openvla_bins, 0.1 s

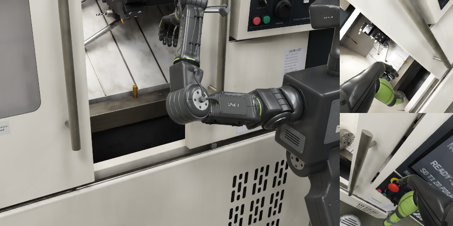R 350 -450 1578, -3 88 47, -47 -43 77, 96, tips 15 -12 123, 21 106 124, 4 106 125, -13 107 122, -28 104 102. L 18 -199 1536, -20 82 53, 21 57 -80, 50, tips 15 -14 124, 21 -78 125, 4 -80 125, -12 -80 122, -27 -79 109. Camera 1159, 3 -88 -47

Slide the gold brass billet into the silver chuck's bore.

128 128 128 128 128 128 255 128 128 128 128 128 128 128 128 128 128 128 128 128 128 128 120 137 143 130 133 137 127 128 131 128 128 128 128 128 126 128 128 128 128 128 128 128
